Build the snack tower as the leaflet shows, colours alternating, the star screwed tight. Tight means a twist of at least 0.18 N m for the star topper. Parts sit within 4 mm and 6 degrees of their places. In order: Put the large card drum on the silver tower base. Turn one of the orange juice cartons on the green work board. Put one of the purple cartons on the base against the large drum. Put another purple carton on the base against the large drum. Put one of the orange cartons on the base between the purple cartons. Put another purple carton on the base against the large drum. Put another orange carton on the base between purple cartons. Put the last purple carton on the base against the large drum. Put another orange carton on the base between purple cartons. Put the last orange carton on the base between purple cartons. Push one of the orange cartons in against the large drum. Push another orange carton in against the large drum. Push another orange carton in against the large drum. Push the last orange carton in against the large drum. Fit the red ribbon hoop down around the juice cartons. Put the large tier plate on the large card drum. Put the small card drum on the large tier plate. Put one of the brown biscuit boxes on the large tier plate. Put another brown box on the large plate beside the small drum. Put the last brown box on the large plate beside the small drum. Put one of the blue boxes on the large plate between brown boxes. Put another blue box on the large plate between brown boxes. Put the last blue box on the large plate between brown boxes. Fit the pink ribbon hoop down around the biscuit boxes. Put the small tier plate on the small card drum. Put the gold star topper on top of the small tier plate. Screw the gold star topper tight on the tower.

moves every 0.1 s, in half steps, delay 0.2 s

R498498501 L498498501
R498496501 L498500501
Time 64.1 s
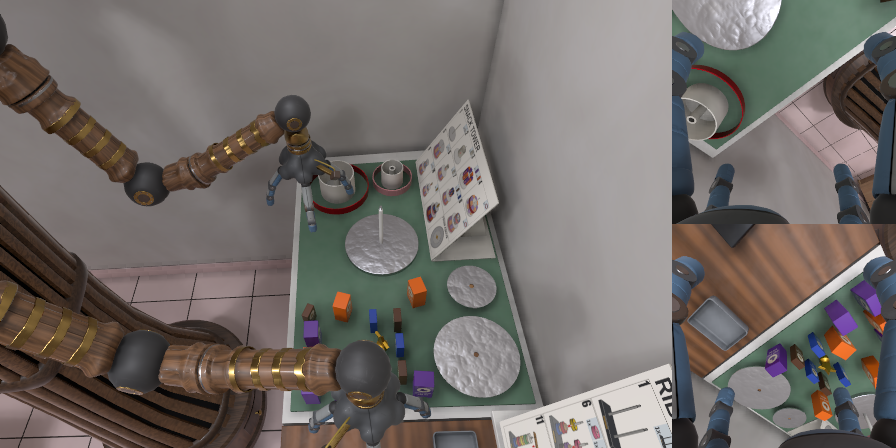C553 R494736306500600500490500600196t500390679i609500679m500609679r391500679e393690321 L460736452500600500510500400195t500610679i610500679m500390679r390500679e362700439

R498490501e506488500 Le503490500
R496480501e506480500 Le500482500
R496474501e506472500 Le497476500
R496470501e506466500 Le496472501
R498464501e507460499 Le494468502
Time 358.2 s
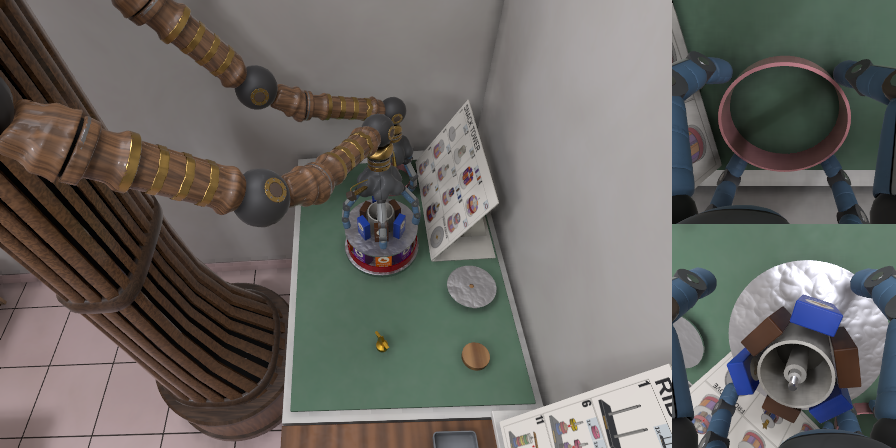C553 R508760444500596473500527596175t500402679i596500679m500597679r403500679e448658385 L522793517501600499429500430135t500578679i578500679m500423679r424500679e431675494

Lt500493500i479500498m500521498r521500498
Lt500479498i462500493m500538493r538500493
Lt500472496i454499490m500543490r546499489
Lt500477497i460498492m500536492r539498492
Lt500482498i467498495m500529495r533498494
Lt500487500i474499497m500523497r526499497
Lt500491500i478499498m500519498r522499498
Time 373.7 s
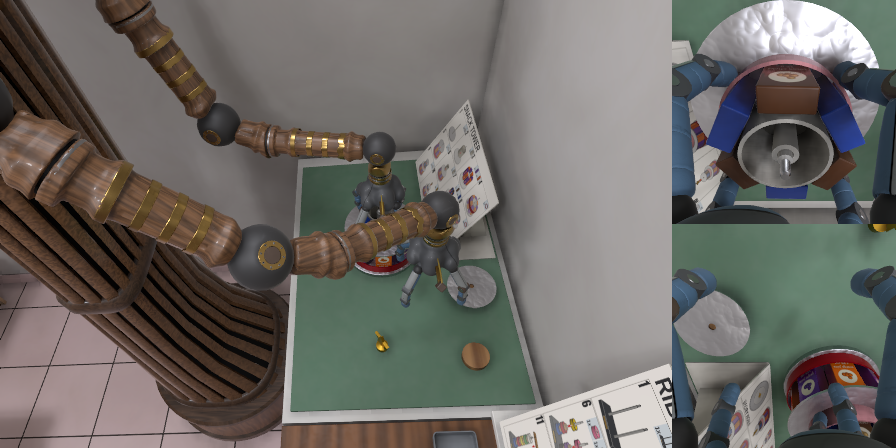C553 R537764399500600500429500571175t500402679i597500679m500597679r403500679e453655350 L509767451500600499429500430130t500578679i575501679m500428679r427501679e406687474

hold
hold
L498498501
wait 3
Lt501492499i479499498m501516498r517498498
Lt500496500i491500500m501507500r508499500
Lt500501500i501500500m500499500r499500500
hold
Lt500502500i501500500m500498500r498500500
Lt500502500i502500500m500498500r498500500
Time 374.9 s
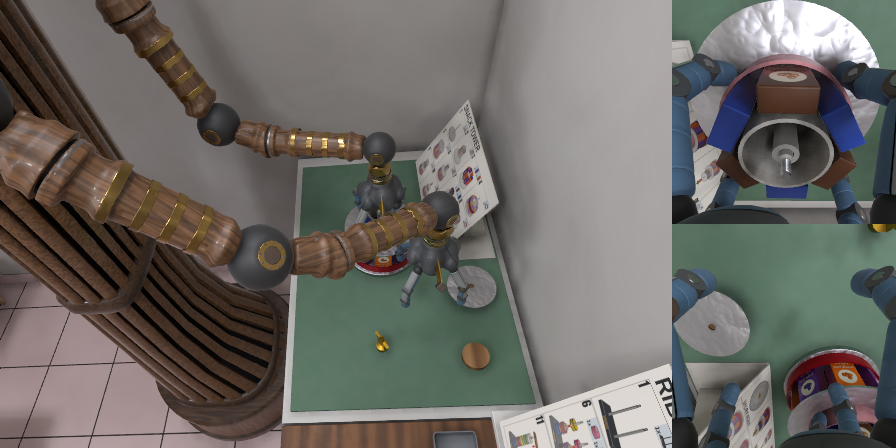C553 R537764399500600500429500571175t500402679i597500679m500597679r403500679e452655350 L509767451501600499429500430135t500580679i578501679m500426679r424501679e406687474

Lt500504500i504500500m500496500r496500500
Lt500508500i509499500m500488500r489499500
Lt500506500r490499500
Lt500503500
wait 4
R500490500t500502500m500499500r501500500 L499494498
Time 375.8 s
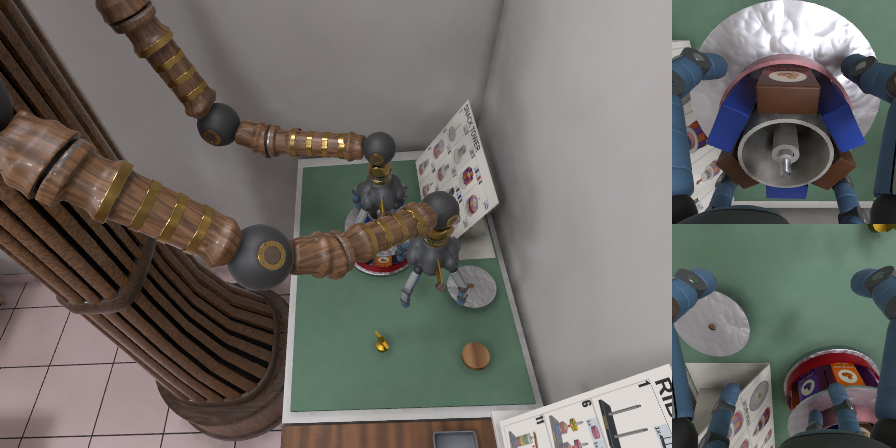C553 R537764399500600500429500571175t500402679i597500679m500597679r403500679e452655350 L509767451501600499429500430153t500586679i586501679m500414679r414500679e406687474

R502478499t500508500i494500500m500494500r506500500 L499486498
R506464500t500509500 L500464500
R511452504t500508501i488500502m500488502r512500502 L498438504502500499500
R518436508t500497500i499500500m500499500r501500500 L498408513502500493500
R524428509t500499500i497500500m500496500r504500500 L494388524504500489500
R528426510i499500499 L495382537504500486500
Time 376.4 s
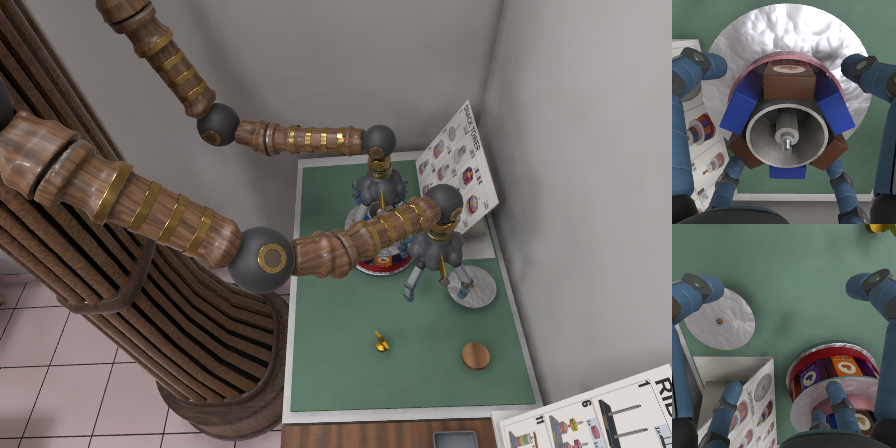C553 R540756400500600500429500571157t500412679i588500680m500589680r412500680e454652348 L509756451502600500429501430153t500587679i586501679m500414679r414500679e404687475

R532426509t500504499 L497384548504500486500
R533426511t500505500i495500500m500494500r506500500 L498386558505500485500
R536426511t500517501i477500500m500476500r524500500 L496390565505498485500
R536428511t500502500i497500500m500497500r503500500e537448524 L497396572507498483500
R536428511t500497499i506500499m500506499r493500499e538446525 L496404578505500482500
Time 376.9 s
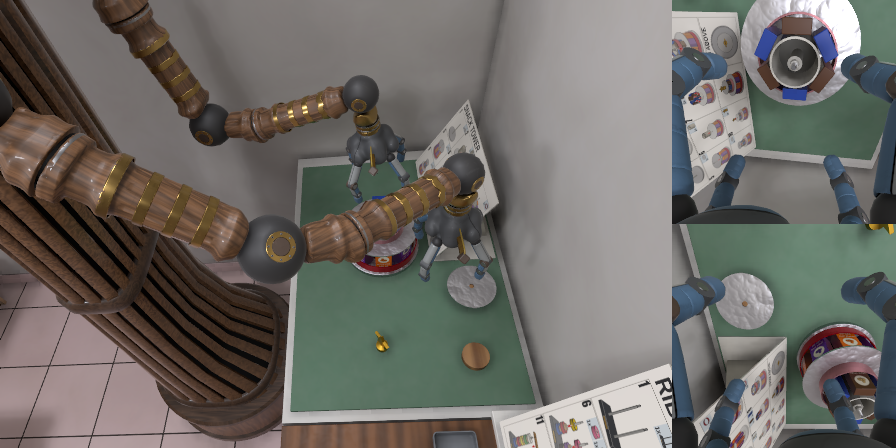C553 R549735402500600500429500571151t500414679i585500679m500584679r416500679e462643349 L509724463517598503430514430153t500587679i586500679m500414679r414500679e399689478

R539426511t500492499 L494410585505500482500
R540428510m500507499 L494414590505500482500
R539432511m500503500 L497416593507498483500
R536438511 L499420596507498483500
R532446509 L499428599507500483500
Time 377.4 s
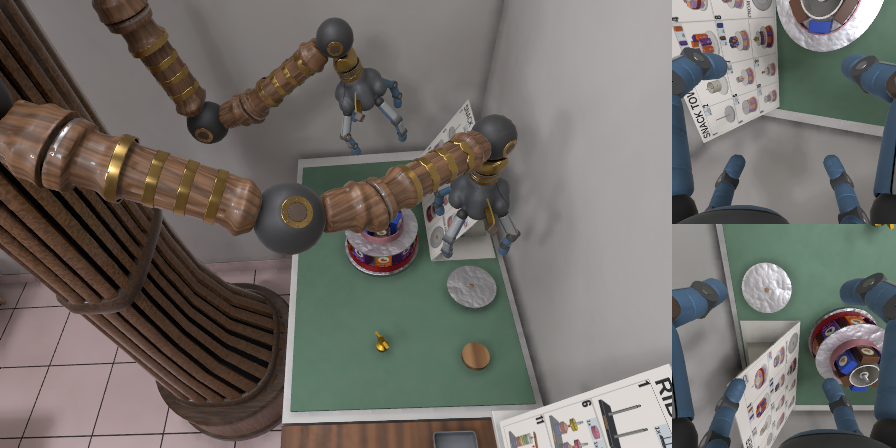C553 R561716405500600500429500571152t500414679i586500679m500585679r414500679e470630356 L509699486534594507434529431153t500587679i586500679m500414679r414500679e397690482

R525454507 L495436600505500485500
R518462505 L494452587504498486500
R511468504 L497466572504498489500
R506478500 L497480551
R503486497 L497492530503500497500
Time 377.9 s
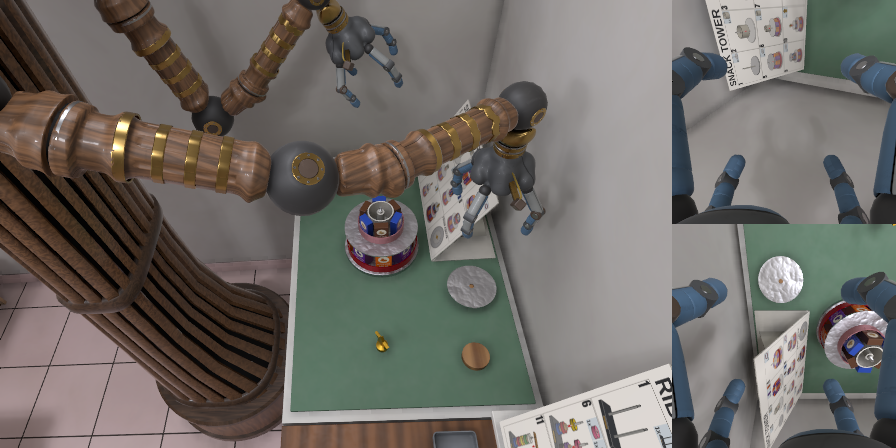C553 R569704408500600500429500571153t500414679i586500679m500586679r414500679e475620363 L509682512547588510439541432153t500587679i586500679m500414679r414500679e400689487

L498498513
hold
R495498497
hold
hold
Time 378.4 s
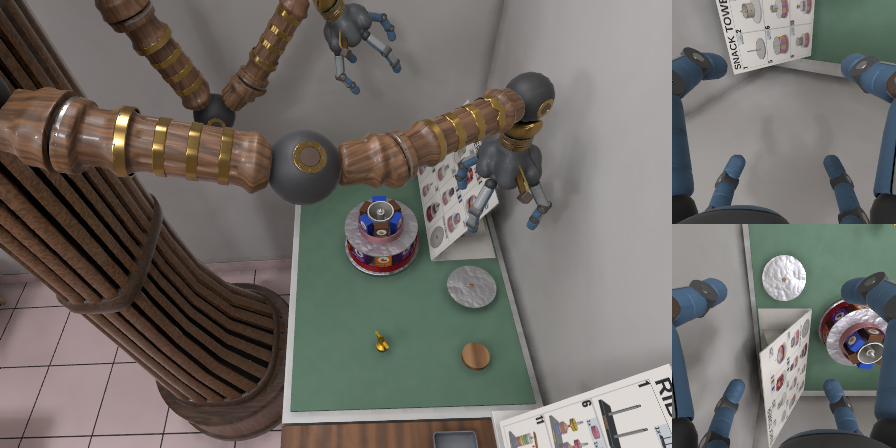C553 R570701408500600500429500570153t500414679i586500679m500586679r414500679e475619364 L509680518549587512440543433153t500587679i586500679m500414679r414500679e400689487

hold
R495498497 L497498497
R493498495
hold
hold
hold
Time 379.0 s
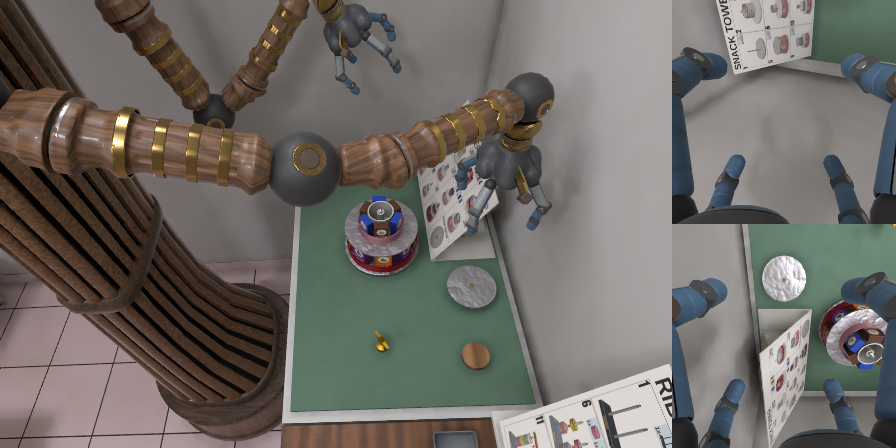C553 R570701408500600500429500571153t500414679i586500679m500586679r414500679e475620363 L509680518549587512440543433153t500587679i586500679m500414679r414500679e400689487

R496498498 L496500498
R496504498e505496514 L496504498e504504499
R496512498e503506513 L497512497e506512498
R496518498e502516514 L499520498e507522499
R496526498e503524516 L499526498e507528499
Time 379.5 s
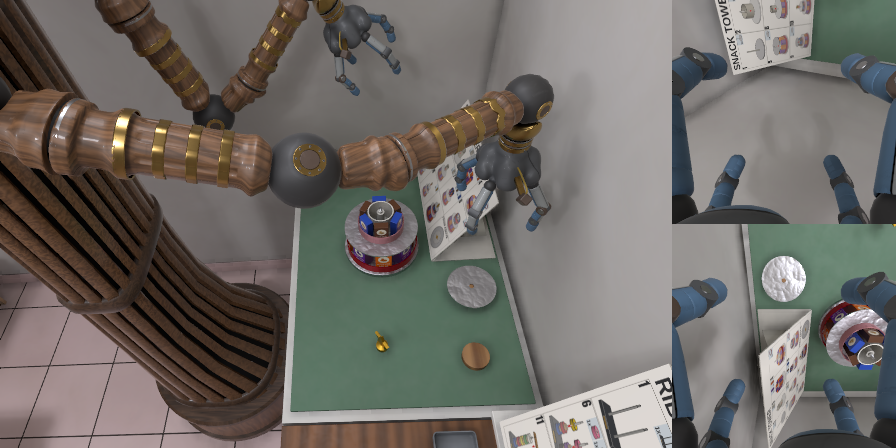C553 R570703407500600500429500571153t500414679i586500679m500586679r414500679e475621363 L509682518549587512440543433153t500587679i586500679m500414679r414500679e400691487

R496532498e502530514 L499532498e507534499
R496540498e502534514 L497538500e504538499
R496546498e502536517 L496544498e500540500
R496548498e502538520 L497548497e497542500
R495544497e502538517 L497546500e500542500
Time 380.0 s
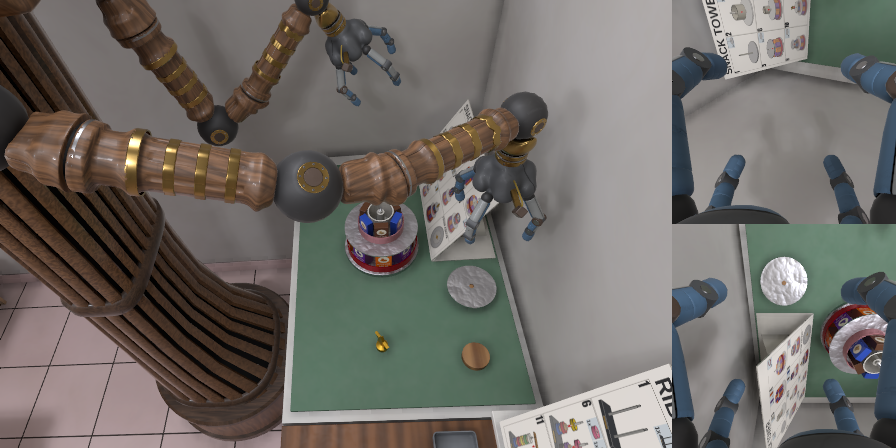C553 R570714408500600500429500571153t500414679i586500679m500586679r414500679e475631363 L509692518549587512440543433153t500587679i586500679m500414679r414500679e400701487

R495540497e502536514 L497542500e503540500
R496536498e502534514 L496536498e507538499
R496538498e503534516 L497540497e504540499
R496536498e502534514 L499538498e507540499
R496538498e502536514 L497538500e507540499
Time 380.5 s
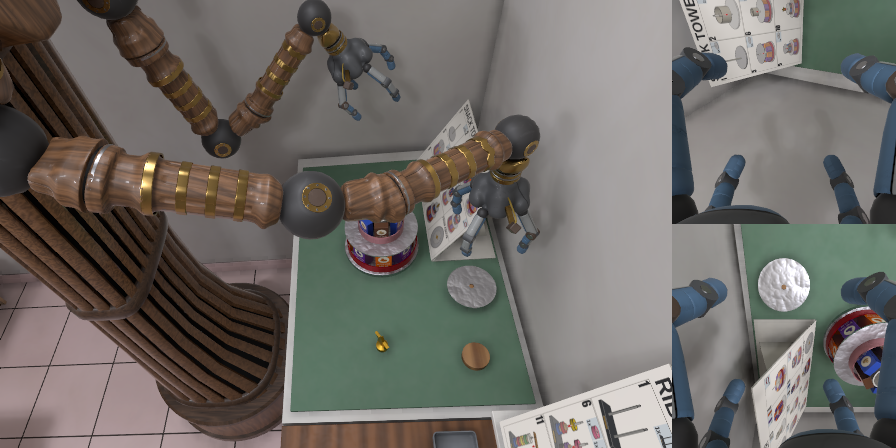C553 R570726408500600500429500571153t500414679i586500679m500586679r414500679e475642364 L509705518549587512440543433153t500587679i586500679m500414679r414500679e399712487

R496540498e502536514 L496540498e504540499
R495538497e502536514 L497538497e504540499
R495538497e502534514 L499538498e504538499
R496538498e503534516 L497538500e504538499
R496536498e503534516 L496538498e506540500
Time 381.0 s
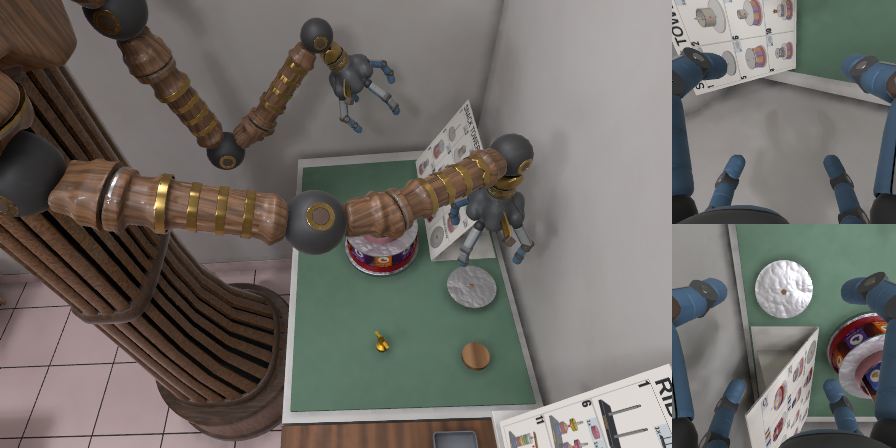C553 R570737407500600500429500571153t500414679i586500679m500586679r414500679e475654364 L509716518549587512440543433153t500587679i586500679m500414679r414500679e399724487

R496538498e502536514 L497540497e506540500
R496538498e502536514 L499538498e506540500
R496538498e502534514 L499536498e507538499
R496536498e502534514 L497536500e507538499
R496538498e502536514 L497540500e504540499
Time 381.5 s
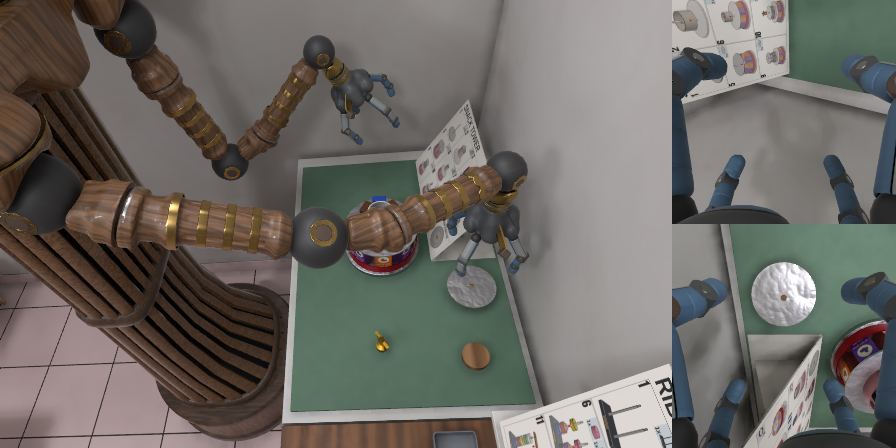C553 R570749408500600500429500570153t500414679i586500679m500586679r414500679e475665364 L509727518549587512440543433153t500587679i586500679m500414679r414500679e399735487

R496540498e502536514 L497542500e503540500
R496538498e502534514 L499538498e504540499
R496538498e502534514 L499538498e504538499
R496536498e502534514 L497536497e506538500
R496536498e502536514 L497536497e506538500
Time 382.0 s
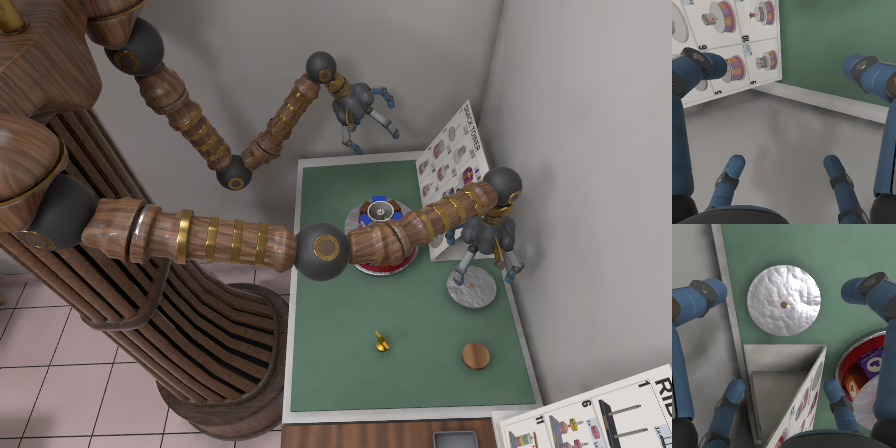C553 R570760407500600500429500571153t500414679i586500679m500586679r414500679e475676364 L509739518549587512440543433153t500587679i586500679m500414679r414500679e399746487

R496536498e502534511 L497536500e506538500
R496536498e502534511 L497536500e504538499
R496536498e502534514 L497538500e504538499
R496540498e502536514 L499538498e504538499
R496538498e502536514 L499538498e506540500
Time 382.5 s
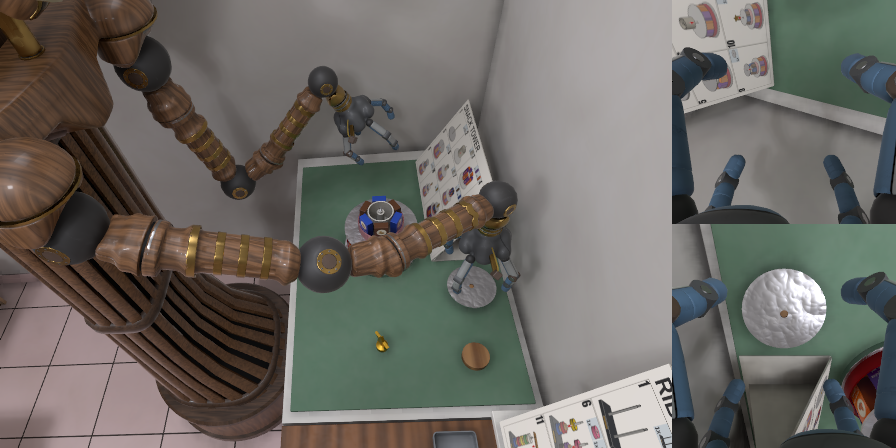C553 R570771407500600500429500571153t500414679i586500679m500586679r414500679e475687364 L509750518549587512440543433153t500587679i586500679m500414679r414500679e399757487

R496538498e502536514 L499538498e504540499
R497538500e502534514 L497538500e504540499
R496536498e502534511 L497536500e506540500
R496530498e502534509 L499532498e508538501
R496524498e504532507 L499524498e513536499
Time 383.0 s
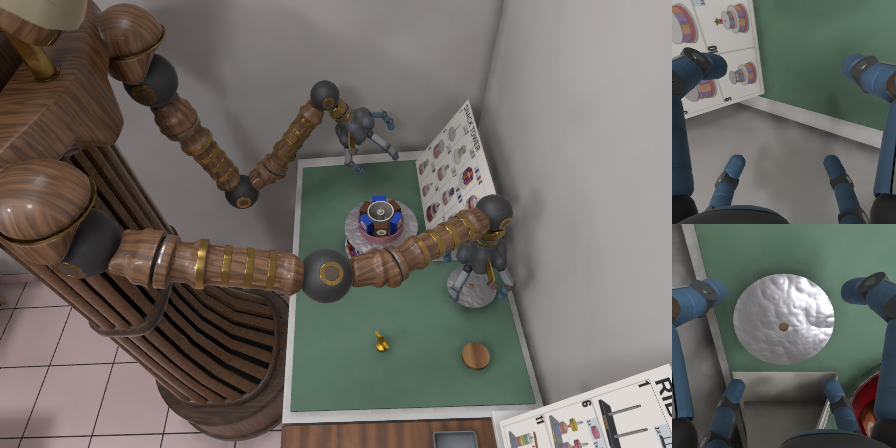C553 R570782407500600500429500571153t500414679i586500679m500586679r414500679e475698364 L509761518549587512440543433153t500587679i586500679m500414679r414500679e399768487

R496518498e504522510 L499516498e510526499
R497510500e501510513 L499510498e504512499
Le502502499
hold
hold
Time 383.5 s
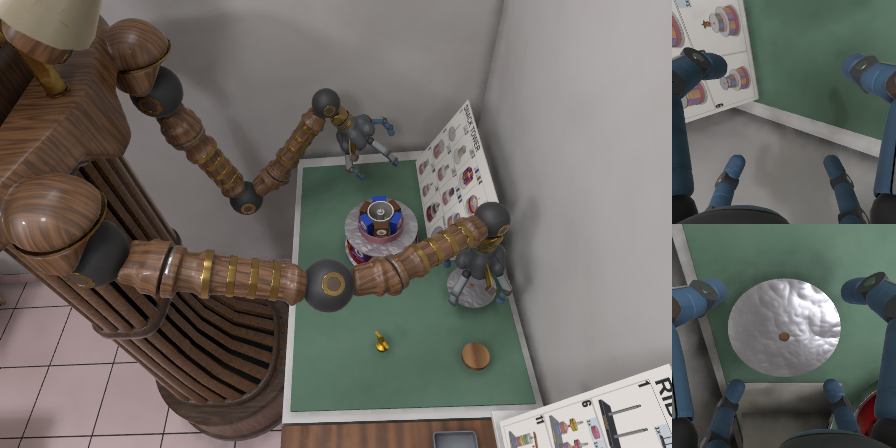C553 R570786407500600500429500571153t500414679i586500679m500586679r414500679e475704363 L509765518549586512440543433153t500587679i586500679m500414679r414500679e400774487

hold
hold
R496508495
R496518495
R496522498
R496520498
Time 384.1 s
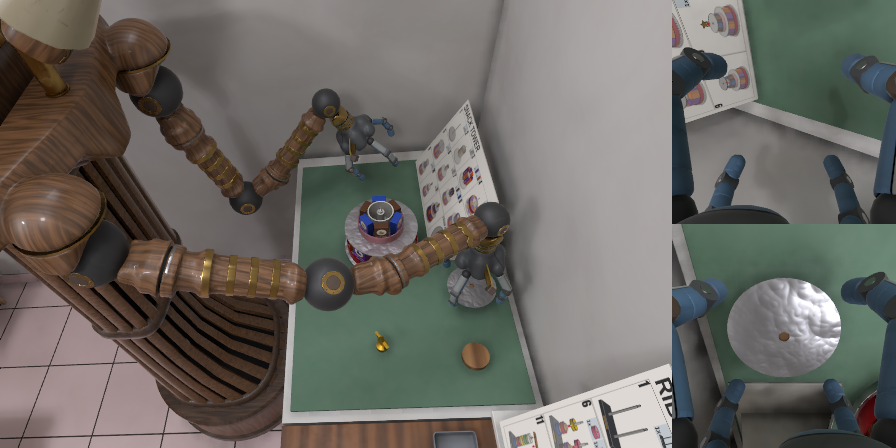C553 R570788407500600500429500571153t500414679i586500679m500586679r414500679e475704364 L509765518549587512440543433153t500587679i586500679m500414679r414500679e400774487

R496514498
R497508500
hold
hold
hold
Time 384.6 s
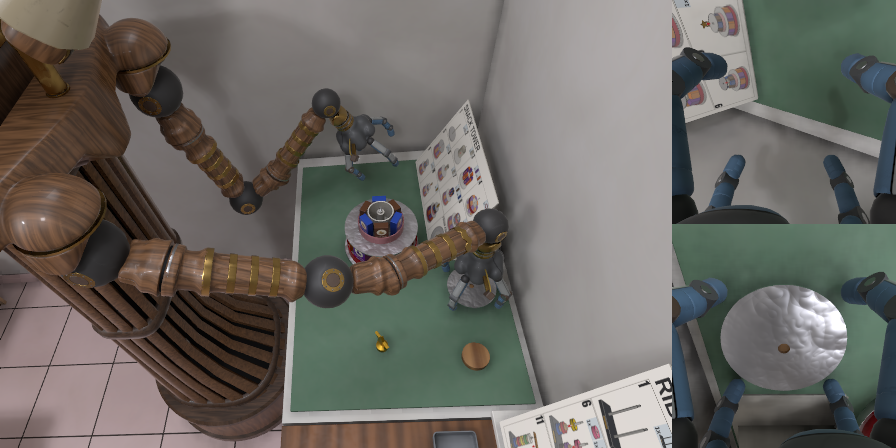C553 R570792407500600500429500570153t500414679i586500679m500586679r414500679e475705366 L509765518549587512440543433153t500587679i586500679m500414679r414500679e400774487

hold
Rt500511500i486500500m500486500r514500500
hold
Rt500509500
Ri494500500m500495500r505500500
Rt500507499i491500500m500492499r508500500
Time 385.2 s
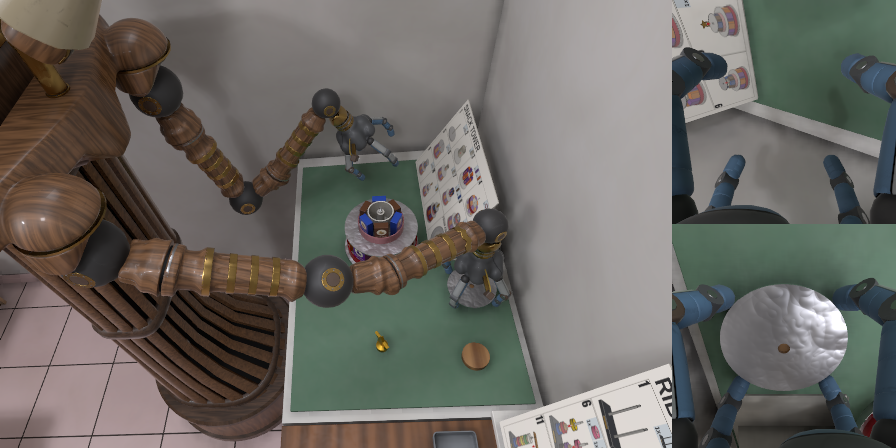C553 R570792407500600500429500571133t500423679i576500679m500576679r424500679e475705366 L509765518549587512440543433153t500587679i586500679m500414679r414500679e400774487

Rt500511498i487500500m500489499r512499500
Rt500514498i485500500m500486499r514499500
Rt500514499i484500499m500484499r515499500
Rt500514501i483499499m500483499r516499500
Rr517499499
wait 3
R496494498 L497494500
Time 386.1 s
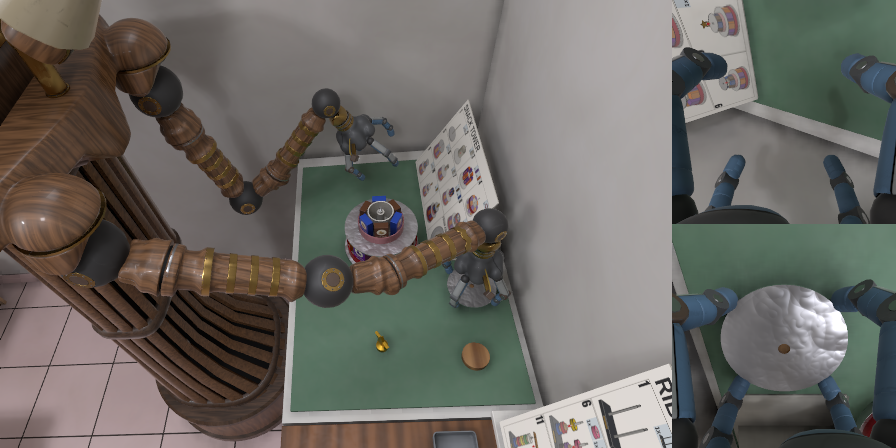C553 R570792407500600500429500571131t500425679i575500679m500575679r425500679e475705366 L509765518549587512440543433153t500587679i586500679m500414679r414500679e400774487

R496486498e502484509 L497486500e503488500
R496476498e502472511 L499476498e502476499
R496466498e502462514 L497468497e502466499
R495460497e502458514 L496462498e503462500
R496452498e502454511 L497454500e506458500
R496446498e502452509 L499446498e513456499
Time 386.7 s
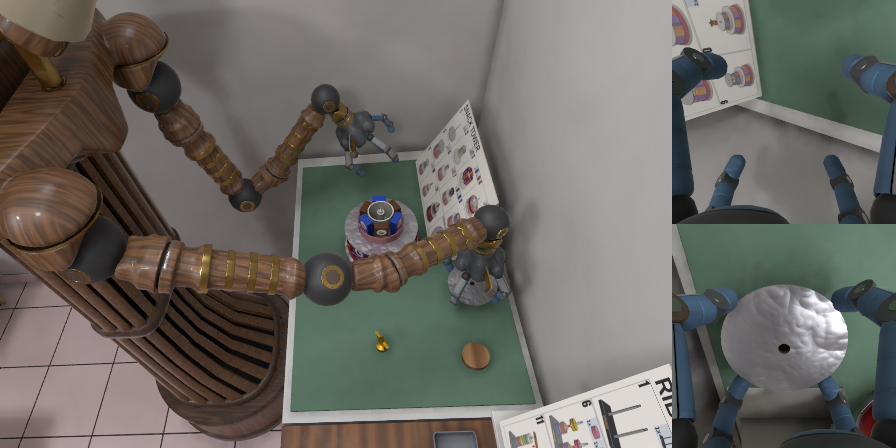C553 R570787407500600500429500571131t500425680i575500679m500575679r425500679e475699365 L509760518549587512440543433153t500587679i586500679m500414679r414500679e400768487

R496448498e504452510 L499448498e510456499
R497456497e502454514 L497456500e504458499
R496460498e500454516 L497460500e502460499
R496458498e502454514 L499460498e503460500
R496458498e502454514 L499460498e503460500
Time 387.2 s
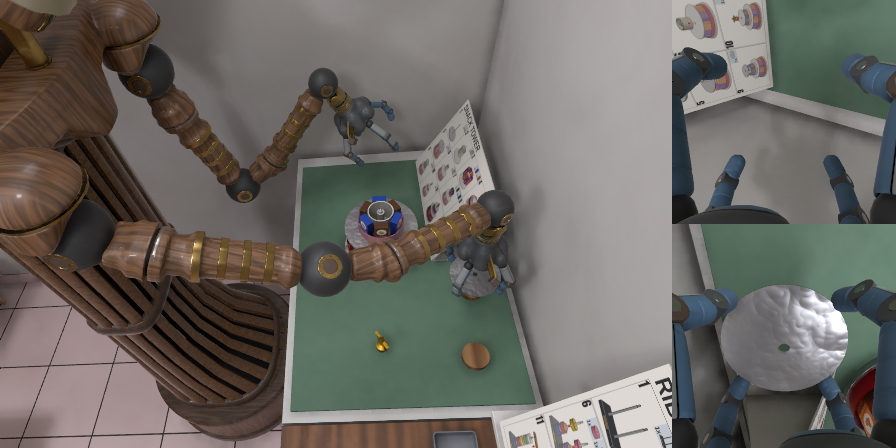C553 R570774407500600500429500571131t500425680i575500679m500575679r425500679e475687365 L509747518549587512440543433153t500587679i586500679m500414679r414500679e402756487

R496458498e502456514 L497458500e503460500
R496458498e502456514 L497460500e502460499
R496456498e502454514 L499458498e504458499
R496458498e502454514 L497458497e503458500
R496456498e502454514 L497456497e504458499
